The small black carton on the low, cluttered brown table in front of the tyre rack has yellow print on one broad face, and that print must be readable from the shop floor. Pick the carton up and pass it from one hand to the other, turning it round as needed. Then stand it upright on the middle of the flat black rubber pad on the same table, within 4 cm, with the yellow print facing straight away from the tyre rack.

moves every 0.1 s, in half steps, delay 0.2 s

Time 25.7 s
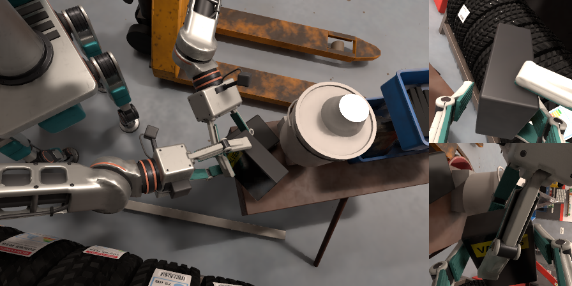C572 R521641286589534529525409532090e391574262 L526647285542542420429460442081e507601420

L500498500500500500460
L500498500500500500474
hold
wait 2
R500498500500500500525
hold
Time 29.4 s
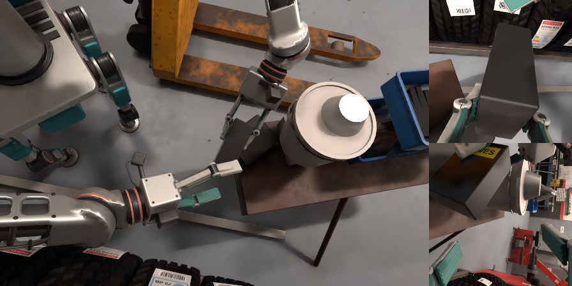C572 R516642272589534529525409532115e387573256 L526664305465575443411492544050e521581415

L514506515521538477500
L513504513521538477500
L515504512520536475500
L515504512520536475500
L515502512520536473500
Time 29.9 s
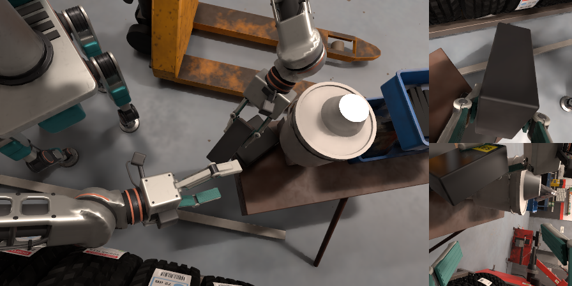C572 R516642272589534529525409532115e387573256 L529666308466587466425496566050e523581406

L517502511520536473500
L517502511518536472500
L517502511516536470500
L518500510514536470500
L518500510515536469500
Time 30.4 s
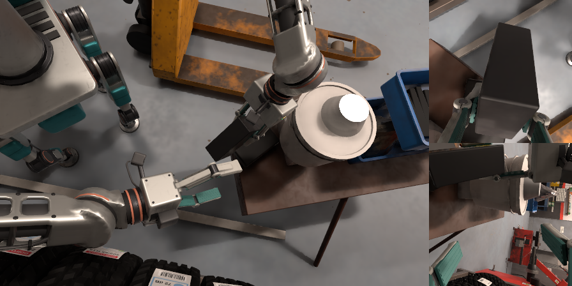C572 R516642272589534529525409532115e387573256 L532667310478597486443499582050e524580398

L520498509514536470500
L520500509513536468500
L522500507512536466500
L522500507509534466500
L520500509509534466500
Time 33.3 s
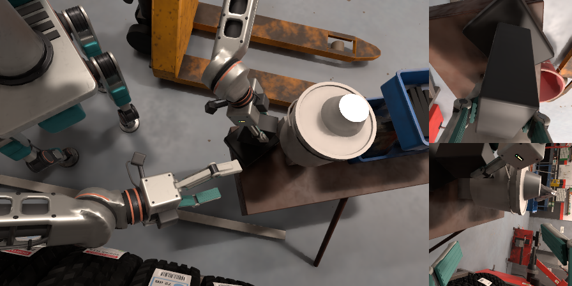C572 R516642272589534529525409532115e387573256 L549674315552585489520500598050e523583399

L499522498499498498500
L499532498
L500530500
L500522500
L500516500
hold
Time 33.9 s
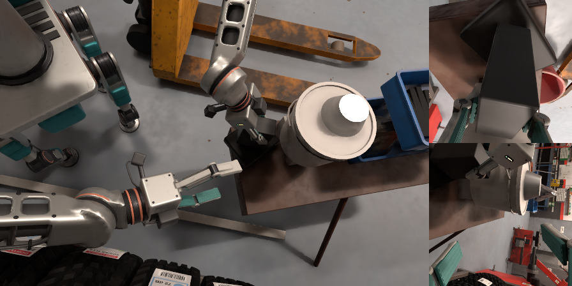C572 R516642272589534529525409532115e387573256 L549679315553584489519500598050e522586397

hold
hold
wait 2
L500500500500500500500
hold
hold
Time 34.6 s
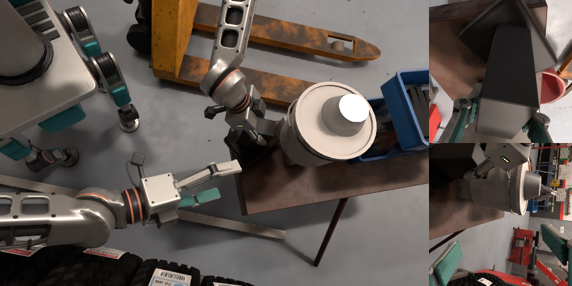C572 R516642272589534529525409532115e387573256 L549680315553584490519500598050e522587397

hold
L500500500500500500537
hold
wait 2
L500498500
L488482503
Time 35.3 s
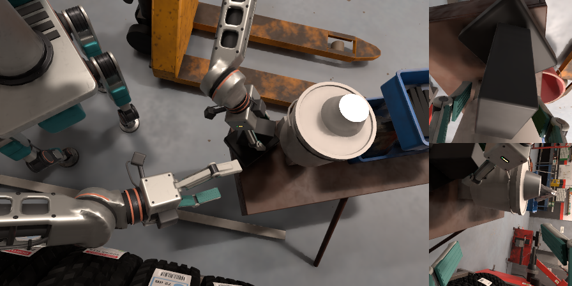C572 R516642272589534529525409532115e387573256 L549680315553584490519500598087e522587397

L473462506
L450432511
L430410514
L415396517
L409394518e511468517
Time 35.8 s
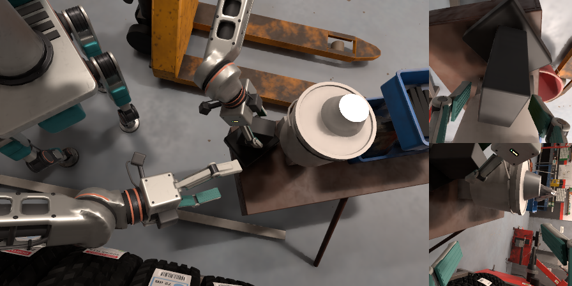C572 R516642272589534529524409532115e387573256 L542671316553584489519500598087e523584400

L415404517
L424422516
L447450510
hold
L489490502
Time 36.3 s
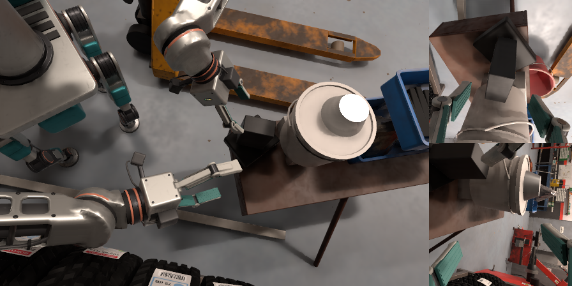C572 R516642272589534529525409532115e387573256 L526653320553584489520500598087e524579402

hold
hold
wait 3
L502502499
L502504499
hold
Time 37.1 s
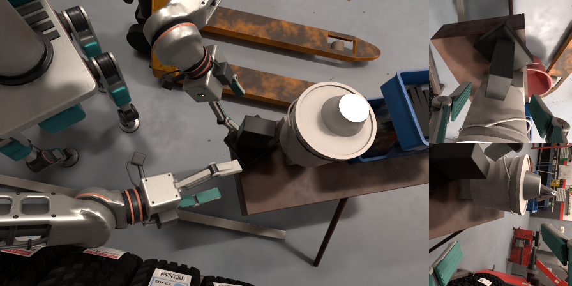C572 R516642272589534529525409532115e387573256 L525651320553584490519500598087e524579402

hold
hold
hold
hold
hold
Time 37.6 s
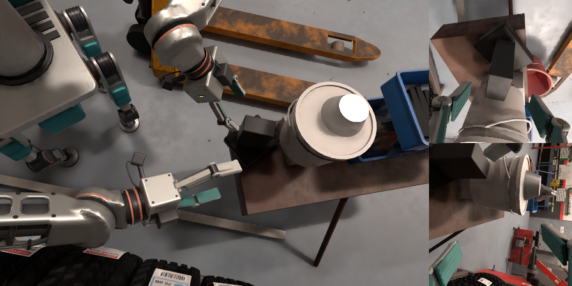C572 R516642272589534529525409532115e387573256 L525652320553584490519500598087e524579402

hold
hold
hold
hold
hold
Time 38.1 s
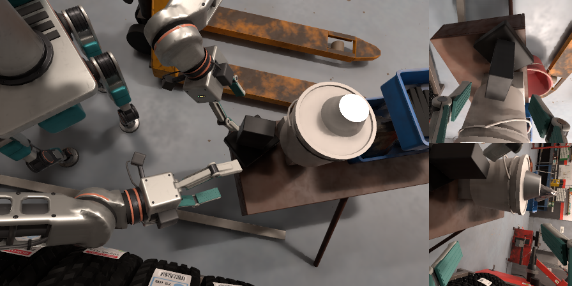C572 R516642272589534529525409532115e387573256 L525652320553584490519500598087e524579402

done
